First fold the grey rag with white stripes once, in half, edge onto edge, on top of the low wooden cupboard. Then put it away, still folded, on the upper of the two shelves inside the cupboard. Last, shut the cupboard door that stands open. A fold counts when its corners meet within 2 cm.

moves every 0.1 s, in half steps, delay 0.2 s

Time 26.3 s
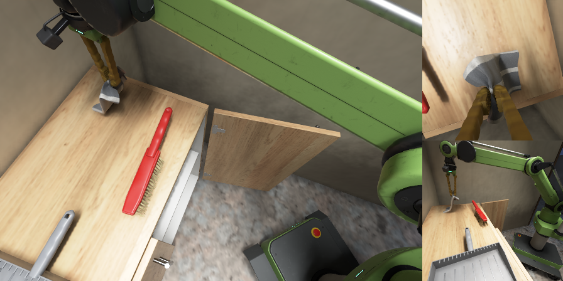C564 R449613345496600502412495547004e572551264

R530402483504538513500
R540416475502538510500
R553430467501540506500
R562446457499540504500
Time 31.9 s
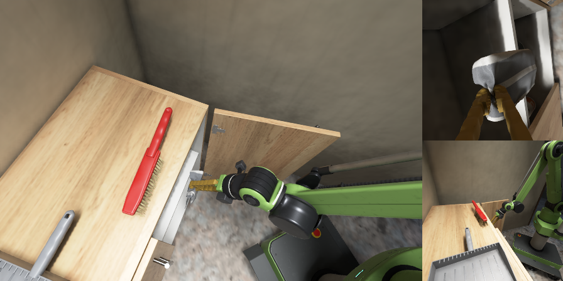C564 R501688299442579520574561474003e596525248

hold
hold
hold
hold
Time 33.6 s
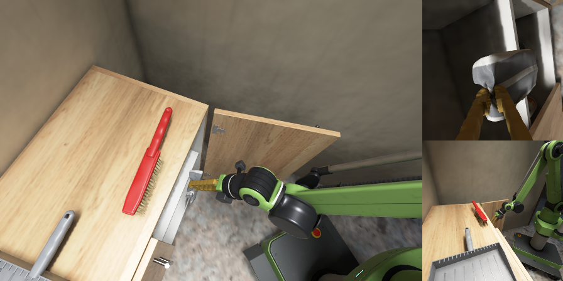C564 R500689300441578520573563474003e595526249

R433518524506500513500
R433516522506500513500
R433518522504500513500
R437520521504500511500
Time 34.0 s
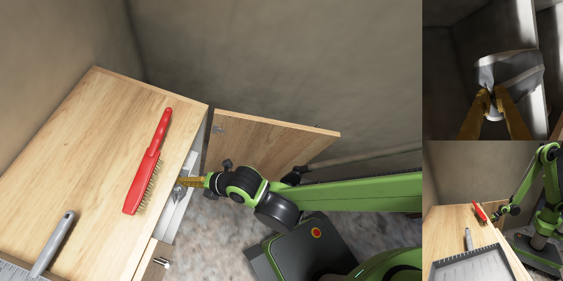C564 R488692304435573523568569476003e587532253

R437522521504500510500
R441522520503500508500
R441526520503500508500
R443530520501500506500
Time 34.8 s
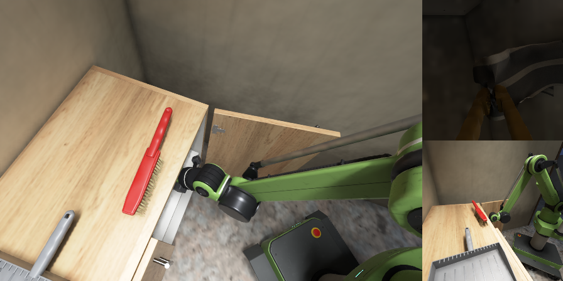C564 R462703314427563526560578479003e570551260

R452540516497500494500
R454540514496500490500
R458540513496500490500
R460538513499500492500
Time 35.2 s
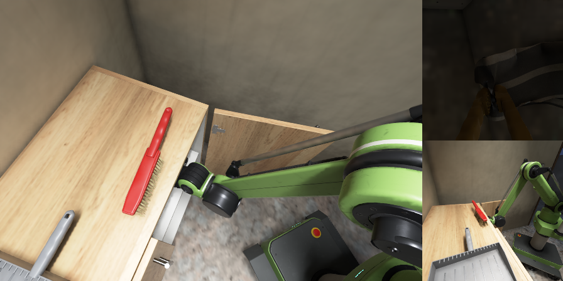C564 R451712318427563526560577479003e563561263

R466534512499500496500
R467530510
R469530511500500502500
R469528509503500504500
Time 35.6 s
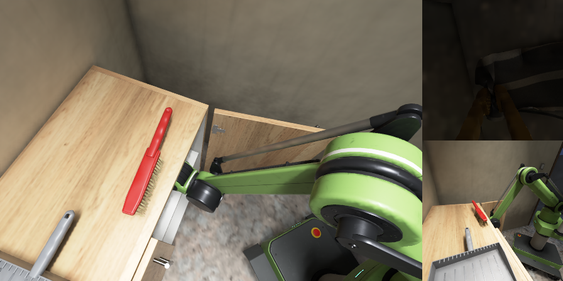C564 R442720320431568524564573478003e558569264

R473524509503500506500
R477518506
R489508504
R496498501500500500517
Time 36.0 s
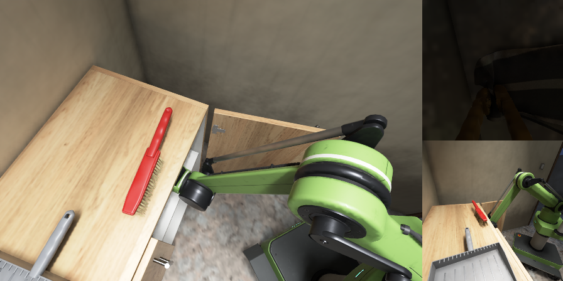C564 R436727323429566525563575478003e554578265

hold
R502496500
R502494500
R502492498
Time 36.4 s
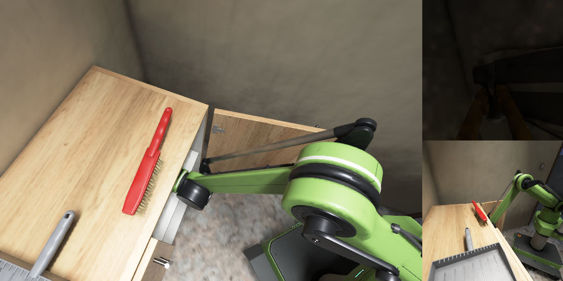C564 R434728323429566525562575478010e553580266

R507484495
R517474493
R529464489
R538460485
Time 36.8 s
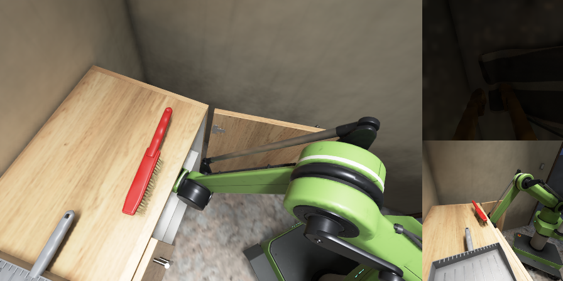C564 R435727323429566525562575478020e554578265

R550468481499500496500
R559482480497500494500
R563496477497500492500
R561504477496500490500
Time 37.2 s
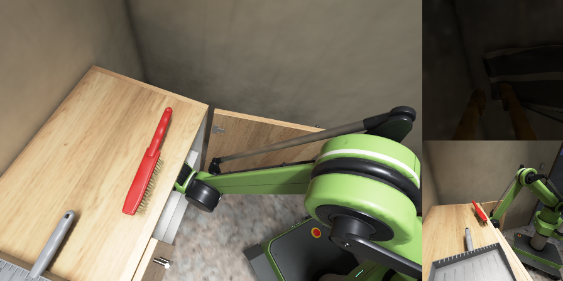C564 R443720320430566525563575478020e558569264

R550522481496500487500
R538532487496500487500
R525534490496500487500
R515526493496500490500
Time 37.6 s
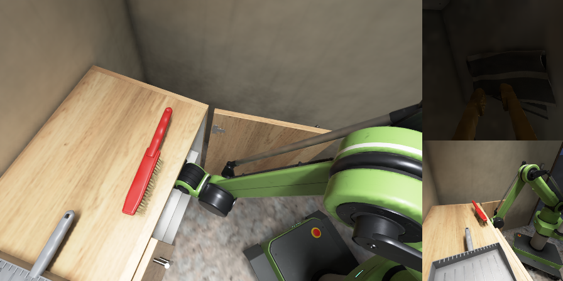C564 R455721316434571523567570476020e561564263

R507514495499500494500
hold
hold
R500498500
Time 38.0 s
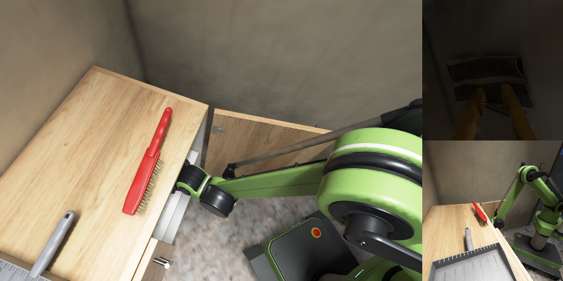C564 R459727315439576521572565475020e560566264

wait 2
R504500489
R507502479
R509502470
R509504468
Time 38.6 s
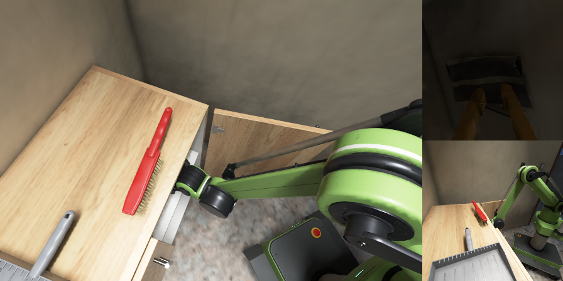C564 R459727314439576522572565475020e560566264

R507502470
R506502477
R506500485
hold
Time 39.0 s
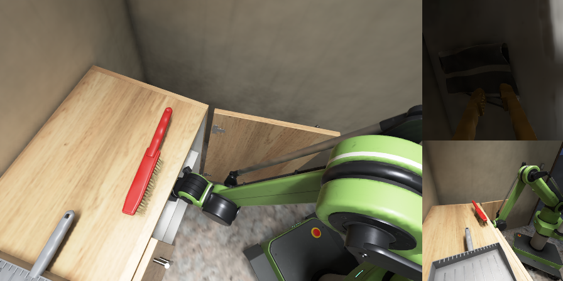C564 R461728308439576522572565475020e558566261

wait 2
R500498500
hold
R498498500
hold
R500498500
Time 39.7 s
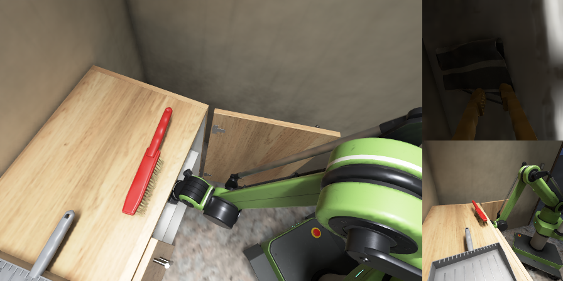C564 R461729306439576522572565475020e558566260

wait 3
R500500498
R500504498
R500506500
R500506500
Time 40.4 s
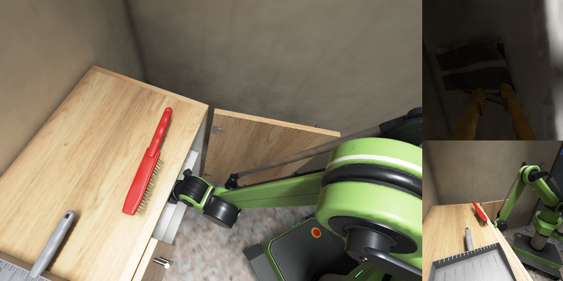C564 R461729306439576522572565475020e558566260

R500504500
R500504498
R502506498
R500498500
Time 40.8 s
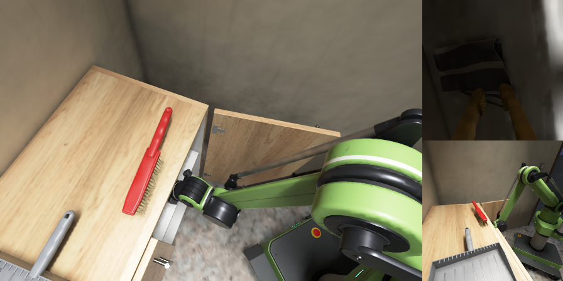C564 R461730307439576522572565475020e557567261

hold
R500498498
hold
hold
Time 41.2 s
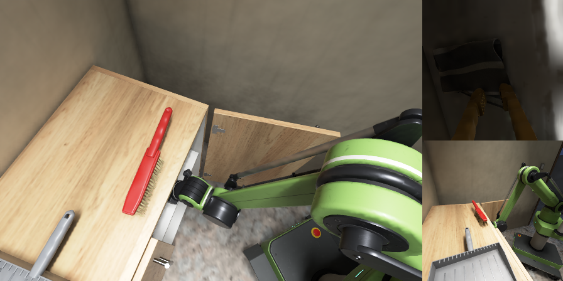C564 R461730307439576522572565475020e557567261

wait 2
R500500500
hold
R500500498
R499500494
R496500489
R493500485
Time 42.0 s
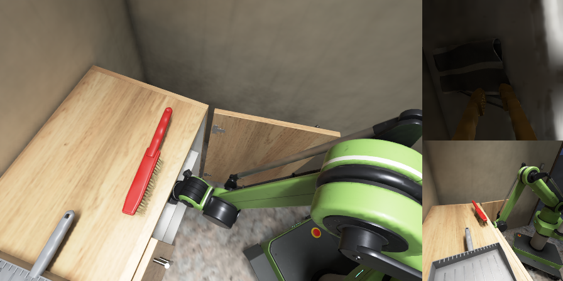C564 R461731306439576522572565475020e557567261

R493500485
R493500485
R493500483
R493500483
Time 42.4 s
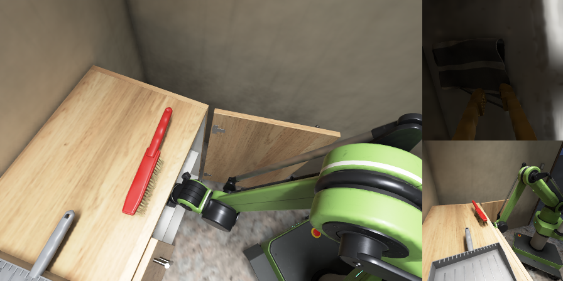C564 R460731304439576522572565475020e557567259

R496500489
hold
hold
R500498500
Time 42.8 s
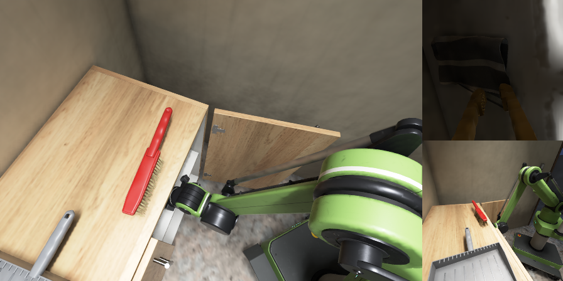C564 R459731301439576522572565475020e556567258

R500494498
R499492496
R501492492
R500494490
R500496486
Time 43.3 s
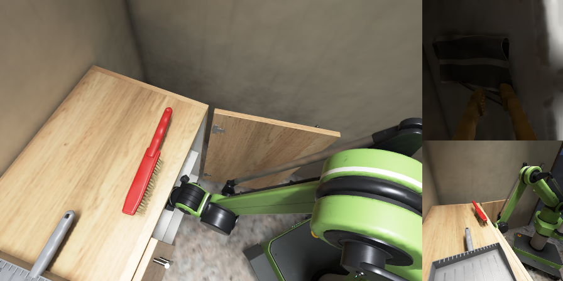C564 R459730301439576522572564475020e556567257

R500500486
R500500490
hold
hold
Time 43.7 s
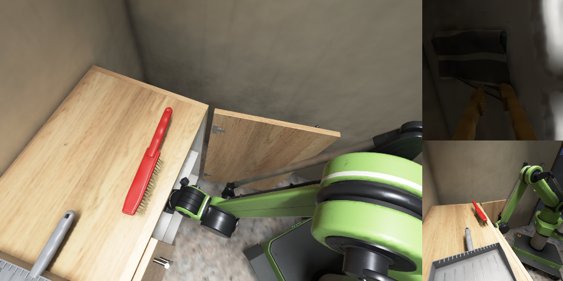C564 R459730299439576522572565475020e556566256

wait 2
R502502500
R502504500
R500504498
R500504498
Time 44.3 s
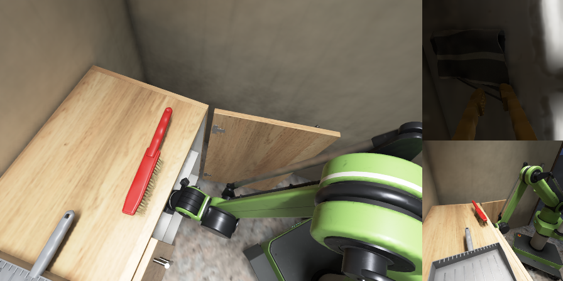C564 R459730298439576522572565475020e555566256

R500504498
R500498500
hold
hold
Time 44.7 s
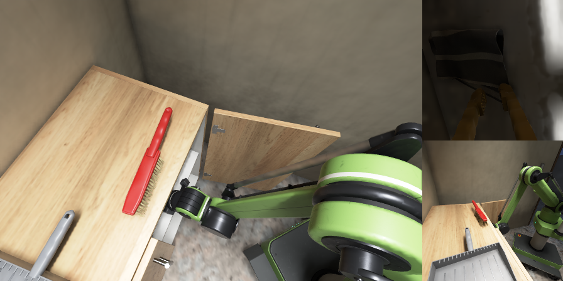C564 R459731298439576522572565475020e555567256

hold
hold
R500498498
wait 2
R500500498
R499500496
R497500492
R494500489
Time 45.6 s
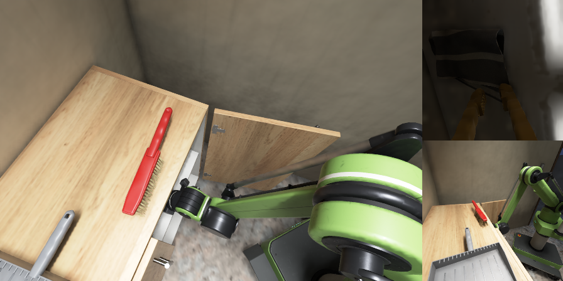C564 R459731298439576522572565475020e555567256

R494500487
R494500489
R496500490
hold
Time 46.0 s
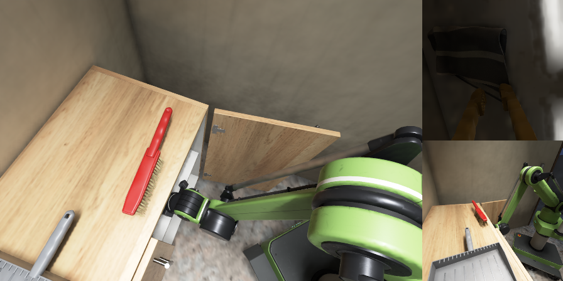C564 R458731296439576522572565475020e555567255

hold
hold
R500492500
R498488498
R485488496
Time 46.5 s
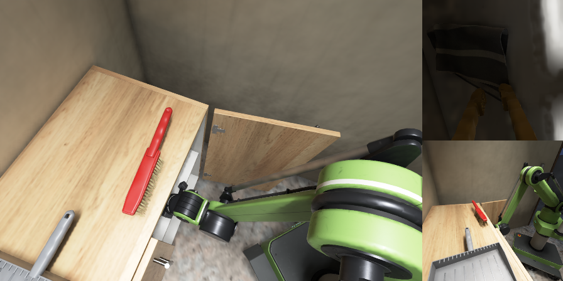C564 R457731295439576522572565475020e554567254

R473492494
R466498494
R468502493
R479502495
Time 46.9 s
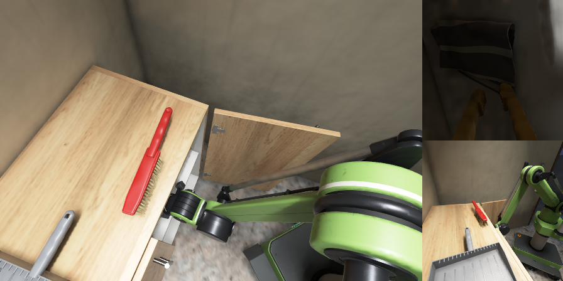C564 R455729295439577522572564475020e554566253

hold
R500498498
hold
hold
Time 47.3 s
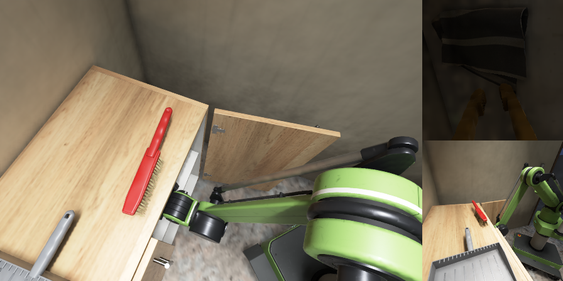C564 R450729294439577522572564475020e553568252

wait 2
R500502500
R500504500
R500504498
R502502498
R500504498
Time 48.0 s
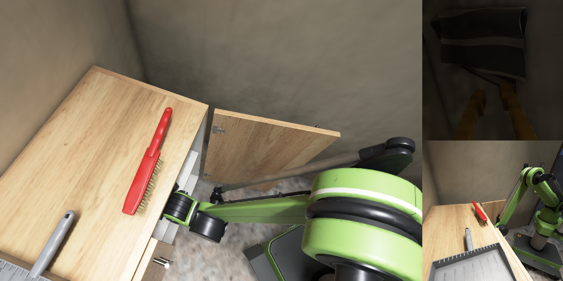C564 R450730294439576522572565475020e553569252

R500498500
hold
hold
hold
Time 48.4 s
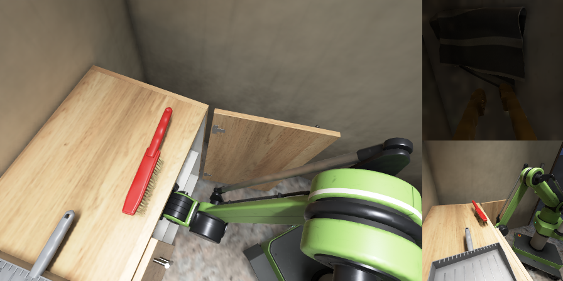C564 R450731294439576522572565475020e552569252

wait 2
R508500497
R515500493
R523500492
R527500491
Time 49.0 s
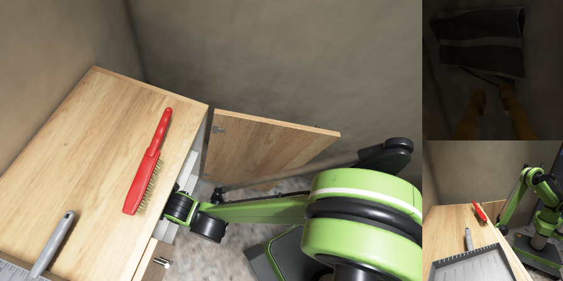C564 R451731294439576522572565475020e552569252

R531500491
R531500489
R531500489
R527500491
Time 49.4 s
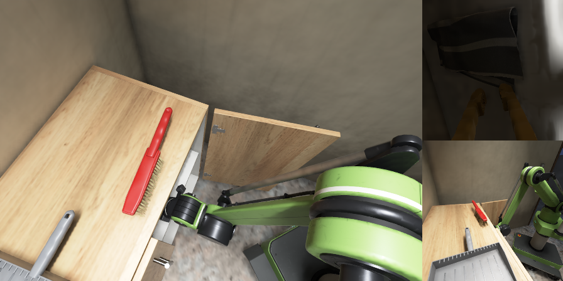C564 R457731292439576522572565475020e553567252

R515500495
R506500497
hold
hold
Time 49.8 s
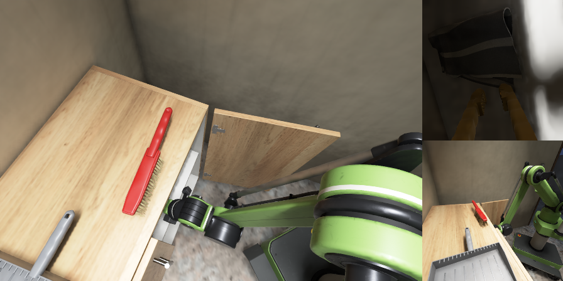C564 R461731291439576522572565475020e554566252

R500484498500498498503
R502472500504496497500
R504474501510486496500
R507486505515476493500
R507492507519472491500
